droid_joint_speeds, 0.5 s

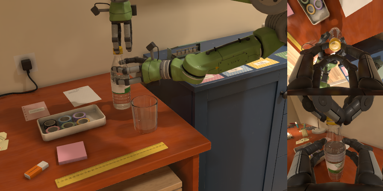R joints -30 -15 41 50 69 36 7, 638 -22 136, 99 0 -10, 0 -100 0, 38, tips 19 -28 146, 18 26 145, -18 33 146, -18 -35 145. L joints -23 38 45 18 136 124 -94, 620 -28 215, 1 0 -100, 30 -96 0, 24, tips 18 19 145, 18 -21 145, -18 -5 145, -18 4 145. Torso joints 730. Camera 200 905 546, 32 -84 -44, -94 -33 -6

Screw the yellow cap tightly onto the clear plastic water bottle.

[0.00, 0.00, 0.00, 0.00, 0.00, 0.00, 0.00, 0.81, 0.000, 0.000, 0.000, 0.000, 0.000, 0.000, 0.000, 0.000, 0.000, 0.000, 0.000, 0.000, 0.01, -0.02, 0.03, -0.02, 0.01, -0.01, -0.16, 0.93, 0.000, 0.002, 0.002, 0.000, 0.002, -0.001, 0.000, 0.000, 0.000, 0.000, 0.000, 0.000, 0.000]
